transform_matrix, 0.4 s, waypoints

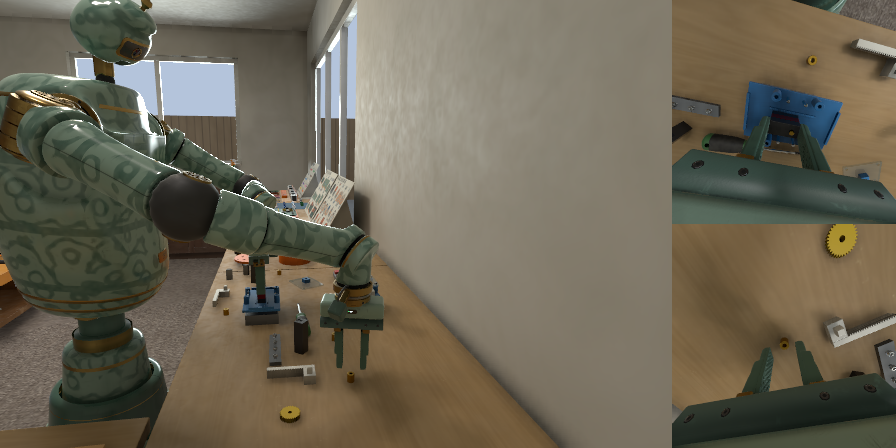R 559 -279 822, 0 0 -100, -98 20 0, 32. L 373 25 862, 1 1 -100, -4 100 1, 39. Base. Camera 455 -958 1216, 11 97 -20, 99 -11 1
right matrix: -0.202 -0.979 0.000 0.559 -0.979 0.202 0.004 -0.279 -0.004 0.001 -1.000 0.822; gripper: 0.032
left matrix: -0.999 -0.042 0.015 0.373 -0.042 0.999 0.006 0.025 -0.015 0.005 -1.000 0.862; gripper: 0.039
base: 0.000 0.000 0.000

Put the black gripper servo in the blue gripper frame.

left matrix: -0.999 -0.042 0.014 0.374 -0.042 0.999 0.004 0.026 -0.014 0.004 -1.000 0.862; gripper: 0.028
